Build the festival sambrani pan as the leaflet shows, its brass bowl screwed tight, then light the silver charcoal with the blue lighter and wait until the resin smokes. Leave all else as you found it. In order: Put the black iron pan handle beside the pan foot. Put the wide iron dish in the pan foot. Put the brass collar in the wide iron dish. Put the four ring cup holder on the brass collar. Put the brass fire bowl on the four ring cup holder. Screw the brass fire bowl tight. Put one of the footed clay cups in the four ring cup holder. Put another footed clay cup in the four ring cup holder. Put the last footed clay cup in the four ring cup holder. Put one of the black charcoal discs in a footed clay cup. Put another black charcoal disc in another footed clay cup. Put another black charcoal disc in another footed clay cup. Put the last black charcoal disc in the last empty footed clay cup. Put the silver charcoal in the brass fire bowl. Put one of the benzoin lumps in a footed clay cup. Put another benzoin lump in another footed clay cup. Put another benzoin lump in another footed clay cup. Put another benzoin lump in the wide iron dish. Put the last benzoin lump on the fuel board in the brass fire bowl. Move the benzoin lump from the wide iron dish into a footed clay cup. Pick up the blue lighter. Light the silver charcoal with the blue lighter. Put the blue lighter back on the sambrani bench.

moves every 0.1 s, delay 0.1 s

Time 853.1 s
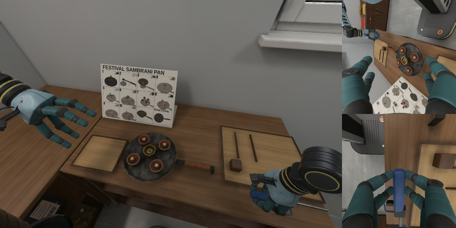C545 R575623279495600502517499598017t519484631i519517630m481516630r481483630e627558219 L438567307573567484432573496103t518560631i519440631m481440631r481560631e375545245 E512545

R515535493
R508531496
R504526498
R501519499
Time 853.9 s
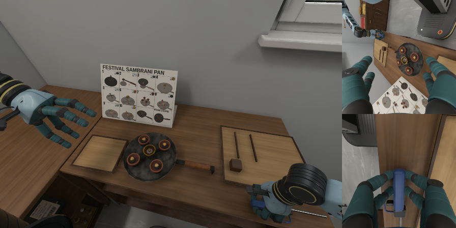C545 R579637277500600501517499598017t519484631i519517630m481516630r481483630e626562220 L438567307573567484432573496103t518560631i519440631m481440631r481560631e375545245 E512545

hold
hold
hold
hold
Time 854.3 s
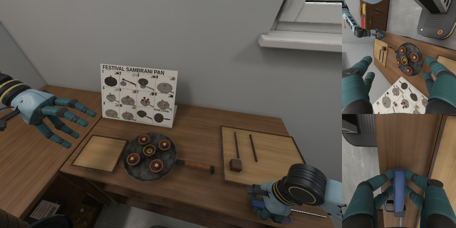C545 R579637277500600501517499598017t519484631i519517630m481516630r481483630e626562220 L438567307573567484432573496103t518560631i519440631m481440631r481560631e375545245 E512545

R499500499
hold
hold
hold
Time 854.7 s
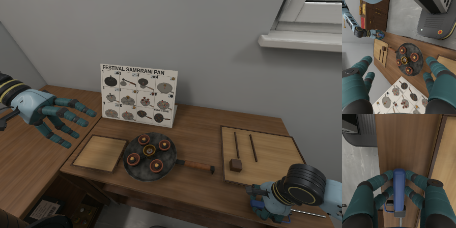C545 R579637277500600501517499598017t519484631i519517630m481516630r481483630e626562220 L438567307573567484432573496103t518560631i519440631m481440631r481560631e375545245 E512545

hold
R501500499
R501502499
R501503499
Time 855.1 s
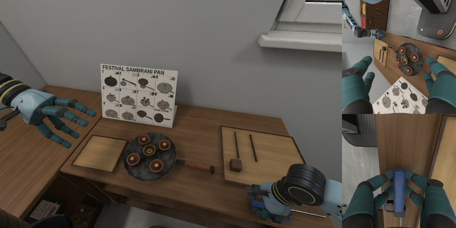C545 R579637277500600501517499598017t519484631i519517630m481516630r481483630e626562220 L438567307573567484432573496103t518560631i519440631m481440631r481560631e375545245 E512545

R501504499
R501504499
R501504499
R501503499
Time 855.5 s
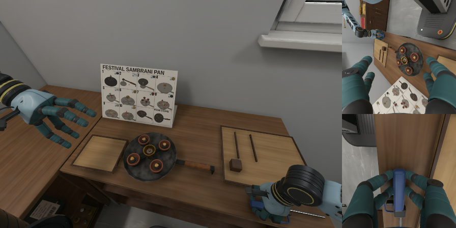C545 R580639277500600500517499598017t519484631i519517630m481516630r481483630e626563220 L438567307573567484432573496103t518560631i519440631m481440631r481560631e375545245 E512545

R501503499
hold
R500499499
hold
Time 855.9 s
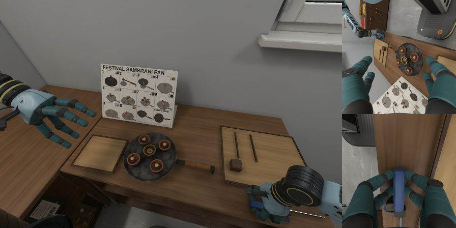C545 R580639277500600501517499598017t519484631i519517630m481516630r481484630e626563220 L438567307573567484432573496103t518560631i519440631m481440631r481560631e375545245 E512545

hold
hold
hold
R500500499
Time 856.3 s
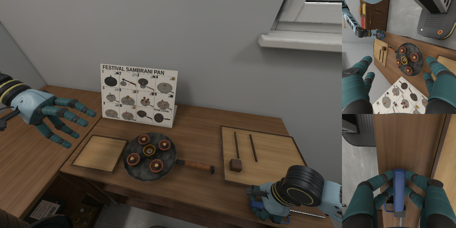C545 R580639277500600501517499598017t519484631i519517630m481516630r481483630e626563220 L438567307573567484432573496103t518560631i519440631m481440631r481560631e375545245 E512545

Rt500519492i500470484m500468480r500532480
Rt500507498i500489496m500488495r500512495
Rt500499500i500501500m500501500r500499500
Rt500497500i500503500m500503500r500497500
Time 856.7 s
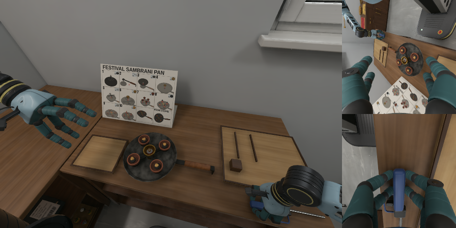C545 R580639277500600501517499598018t519484631i519518631m481517630r481483630e626563220 L438567307573567484432573496103t518560631i519440631m481440631r481560631e375545245 E512545

Rt500495500i500504500m500504500r500495500
Rt500488500i500511500m500511500r500488500
Rm500511500
Rt500491499i500506500m500507500r500494500
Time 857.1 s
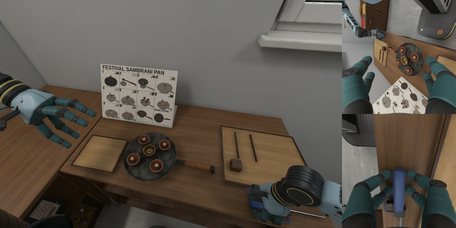C545 R580639277500600501517499598034t519475631i519525631m481524631r481475631e626563220 L438567307573567484432573496103t518560631i519440631m481440631r481560631e375545245 E512545

hold
Rt499500500
hold
hold
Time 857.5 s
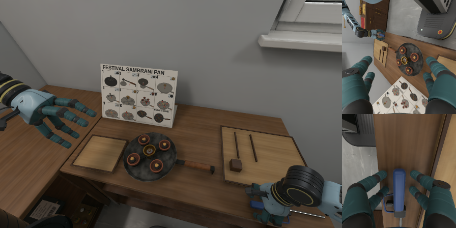C545 R580639277500600501517499598043t518470631i519529631m481529631r481471631e626563220 L438567307573567484432573496103t518560631i519440631m481440631r481560631e375545245 E512545

R500495499t500501500
R500490499
R500483499
R500476499
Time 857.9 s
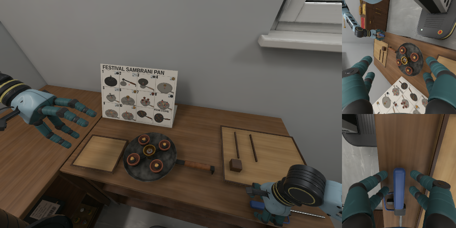C545 R580637277500600501517499598042t518471631i519529631m481529631r481471631e626562219 L438567307573567484432573496103t518560631i519440631m481440631r481560631e375545245 E512545

R500469500
R500464502
R500461505
R501460508
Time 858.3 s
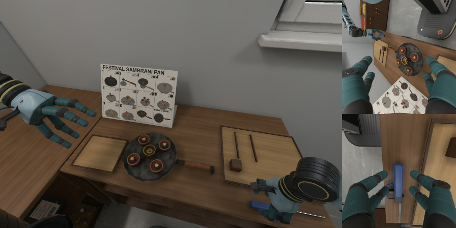C545 R580627278500600501517499598042t518471631i519529631m481529631r481471631e627559218 L438567307573567484432573496103t518560631i519440631m481440631r481560631e375545245 E512545

R502461510
R502463511
R501468510
R501474508
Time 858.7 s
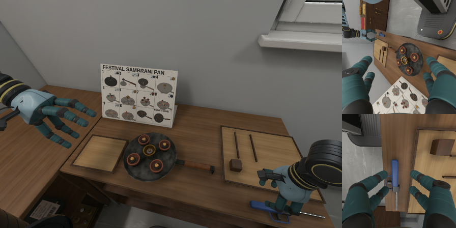C545 R580613281500600501517499598042t518471631i519529631m481529631r481471631e627557220 L438567307573567484432573496103t518560631i519440631m481440631r481560631e375545245 E512545

R501481506
R501487504
hold
R500496500
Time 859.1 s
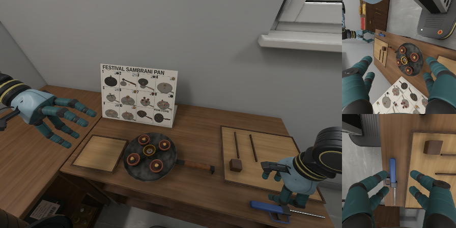C545 R580608283500600501517499598042t518471631i519529631m481529631r481471631e627557222 L438567307573567484432573496103t518560631i519440631m481440631r481560631e375545245 E512545

hold
hold
hold
hold
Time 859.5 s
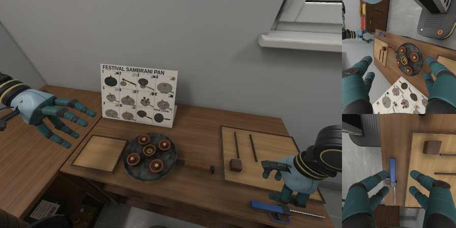C545 R580608283500600501517499598042t518471631i519529631m481529631r481471631e627557222 L438567307573567484432573496103t518560631i519440631m481440631r481560631e375545245 E512545

hold
hold
hold
hold
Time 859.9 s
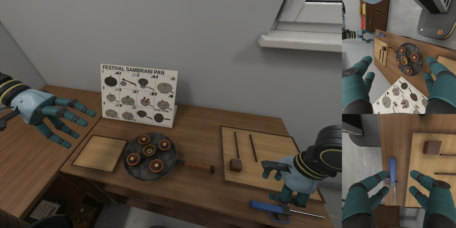C545 R580608283500600501517499598042t518471631i519529631m481529631r481471631e627557222 L438567307573567484432573496103t518560631i519440631m481440631r481560631e375545245 E512545

hold
hold
hold
hold
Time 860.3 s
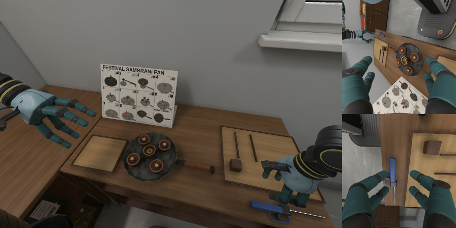C545 R580608283500600501517499598042t518471631i519529631m481529631r481471631e627557222 L438567307573567484432573496103t518560631i519440631m481440631r481560631e375545245 E512545

hold
hold
hold
hold
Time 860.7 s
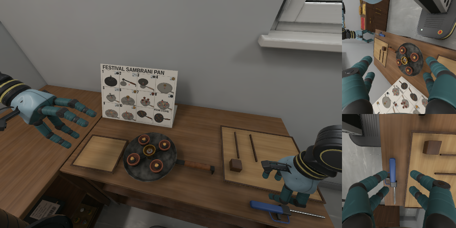C545 R580608283500600501517499598042t518471631i519529631m481529631r481471631e627557222 L438567307573567484432573496103t518560631i519440631m481440631r481560631e375545245 E512545

hold
hold
hold
hold
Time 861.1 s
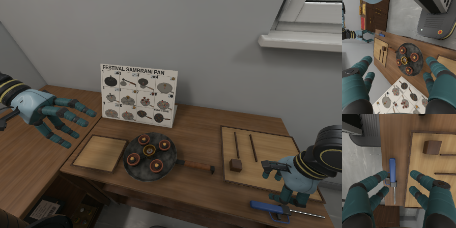C545 R580608283500600501517499598042t518471631i519529631m481529631r481471631e627557222 L438567307573567484432573496103t518560631i519440631m481440631r481560631e375545245 E512545

hold
hold
hold
hold
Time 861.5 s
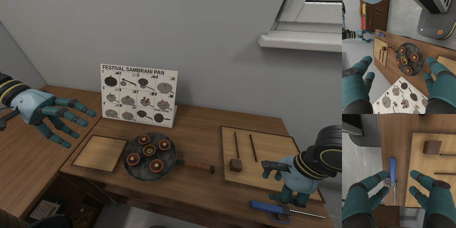C545 R580608283500600501517499598042t518471631i519529631m481529631r481471631e627557222 L438567307573567484432573496103t518560631i519440631m481440631r481560631e375545245 E512545

hold
hold
hold
hold
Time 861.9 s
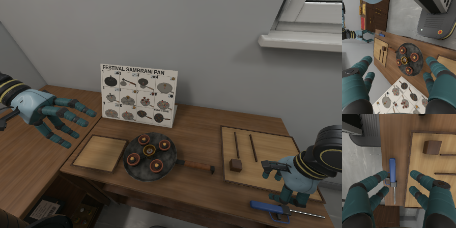C545 R580608283500600501517499598042t518471631i519529631m481529631r481471631e627557222 L438567307573567484432573496103t518560631i519440631m481440631r481560631e375545245 E512545

hold
hold
hold
hold
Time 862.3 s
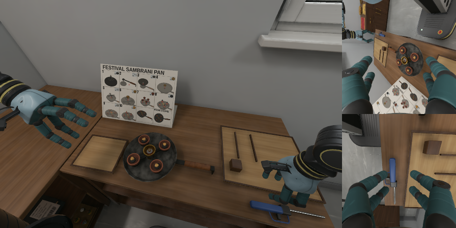C545 R580608283500600501517499598042t518471631i519529631m481529631r481471631e627557222 L438567307573567484432573496103t518560631i519440631m481440631r481560631e375545245 E512545

hold
hold
hold
hold
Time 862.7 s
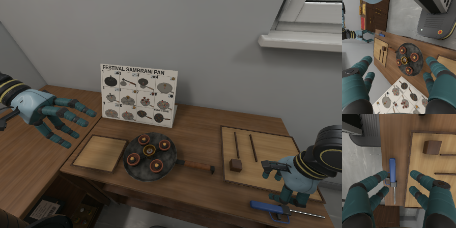C545 R580608283500600501517499598042t518471631i519529631m481529631r481471631e627557222 L438567307573567484432573496103t518560631i519440631m481440631r481560631e375545245 E512545

hold
hold
hold
hold
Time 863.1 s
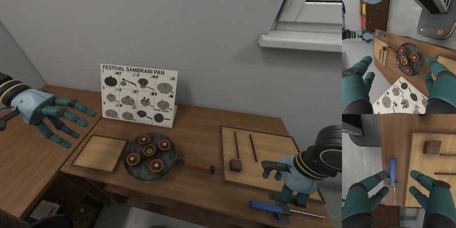C545 R580608283500600501517499598042t518471631i519529631m481529631r481471631e627557222 L438567307573567484432573496103t518560631i519440631m481440631r481560631e375545245 E512545

hold
hold
hold
hold
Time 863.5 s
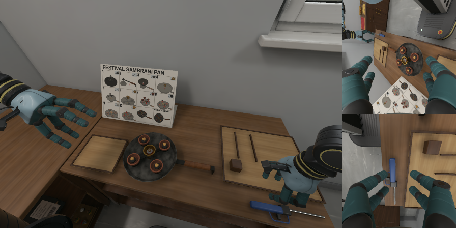C545 R580608283500600501517499598042t518471631i519529631m481529631r481471631e627557222 L438567307573567484432573496103t518560631i519440631m481440631r481560631e375545245 E512545

hold
hold
hold
hold
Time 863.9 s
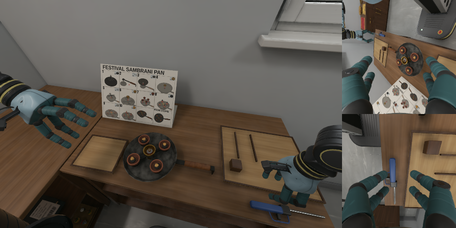C545 R580608283500600501517499598042t518471631i519529631m481529631r481471631e627557222 L438567307573567484432573496103t518560631i519440631m481440631r481560631e375545245 E512545

hold
hold
hold
hold
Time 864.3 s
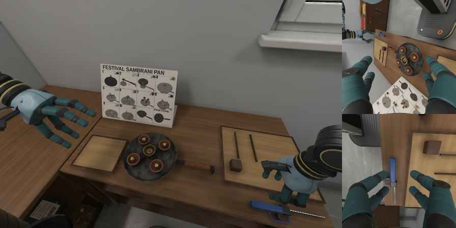C545 R580608283500600501517499598042t518471631i519529631m481529631r481471631e627557222 L438567307573567484432573496103t518560631i519440631m481440631r481560631e375545245 E512545

hold
hold
hold
hold
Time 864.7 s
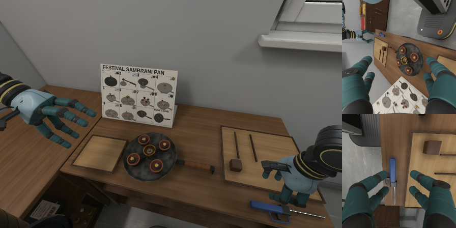C545 R580608283500600501517499598042t518471631i519529631m481529631r481471631e627557222 L438567307573567484432573496103t518560631i519440631m481440631r481560631e375545245 E512545

hold
hold
hold
hold
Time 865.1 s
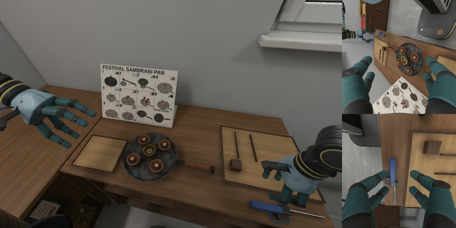C545 R580608283500600501517499598042t518471631i519529631m481529631r481471631e627557222 L438567307573567484432573496103t518560631i519440631m481440631r481560631e375545245 E512545

hold
hold
hold
hold
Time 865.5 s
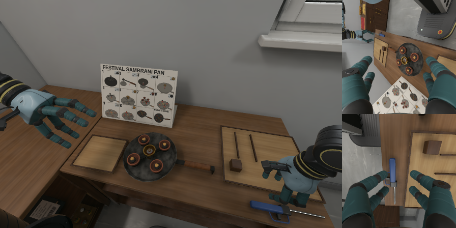C545 R580608283500600501517499598042t518471631i519529631m481529631r481471631e627557222 L438567307573567484432573496103t518560631i519440631m481440631r481560631e375545245 E512545

hold
hold
hold
hold
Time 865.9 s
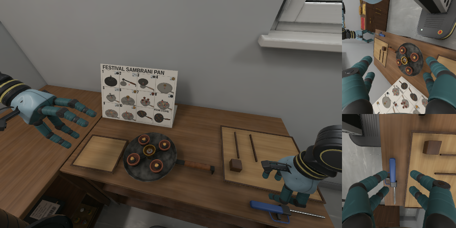C545 R580608283500600501517499598042t518471631i519529631m481529631r481471631e627557222 L438567307573567484432573496103t518560631i519440631m481440631r481560631e375545245 E512545

hold
hold
hold
hold
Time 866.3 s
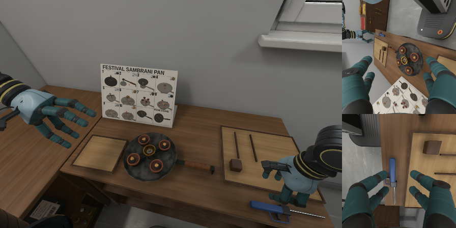C545 R580608283500600501517499598042t518471631i519529631m481529631r481471631e627557222 L438567307573567484432573496103t518560631i519440631m481440631r481560631e375545245 E512545

hold
hold
hold
hold
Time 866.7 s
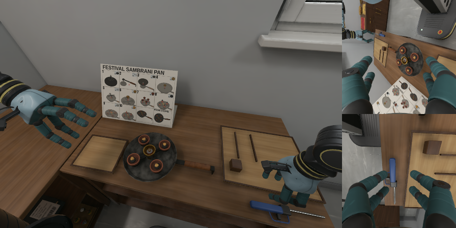C545 R580608283500600501517499598042t518471631i519529631m481529631r481471631e627557222 L438567307573567484432573496103t518560631i519440631m481440631r481560631e375545245 E512545

hold
hold
hold
hold
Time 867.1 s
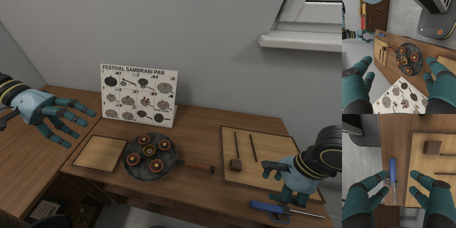C545 R580608283500600501517499598042t518471631i519529631m481529631r481471631e627557222 L438567307573567484432573496103t518560631i519440631m481440631r481560631e375545245 E512545

hold
hold
hold
hold
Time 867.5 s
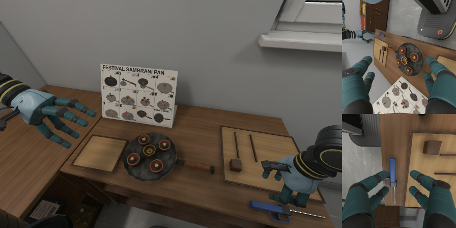C545 R580608283500600501517499598042t518471631i519529631m481529631r481471631e627557222 L438567307573567484432573496103t518560631i519440631m481440631r481560631e375545245 E512545

hold
hold
hold
hold
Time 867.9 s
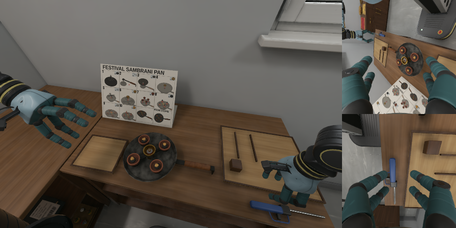C545 R580608283500600501517499598042t518471631i519529631m481529631r481471631e627557222 L438567307573567484432573496103t518560631i519440631m481440631r481560631e375545245 E512545

hold
hold
hold
hold
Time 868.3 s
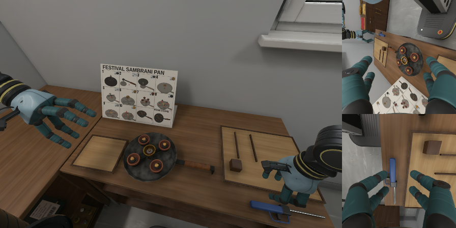C545 R580608283500600501517499598042t518471631i519529631m481529631r481471631e627557222 L438567307573567484432573496103t518560631i519440631m481440631r481560631e375545245 E512545

hold
hold
hold
hold
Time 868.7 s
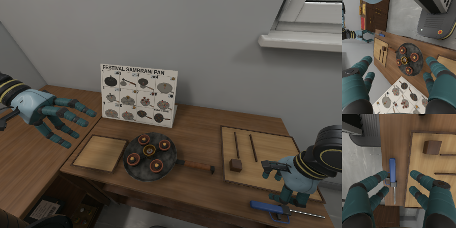C545 R580608283500600501517499598042t518471631i519529631m481529631r481471631e627557222 L438567307573567484432573496103t518560631i519440631m481440631r481560631e375545245 E512545

hold
hold
hold
hold
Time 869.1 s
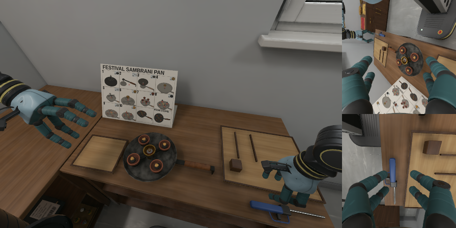C545 R580608283500600501517499598042t518471631i519529631m481529631r481471631e627557222 L438567307573567484432573496103t518560631i519440631m481440631r481560631e375545245 E512545

hold
hold
hold
hold
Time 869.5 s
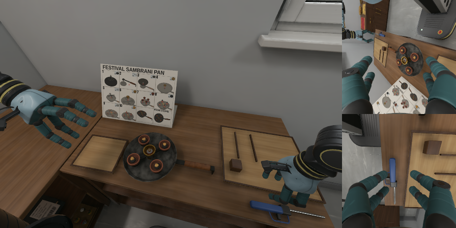C545 R580608283500600501517499598042t518471631i519529631m481529631r481471631e627557222 L438567307573567484432573496103t518560631i519440631m481440631r481560631e375545245 E512545

hold
hold
hold
hold
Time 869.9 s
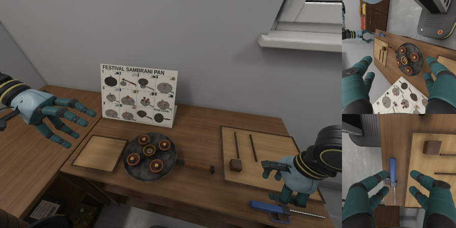C545 R580608283500600501517499598042t518471631i519529631m481529631r481471631e627557222 L438567307573567484432573496103t518560631i519440631m481440631r481560631e375545245 E512545

hold
hold
hold
hold
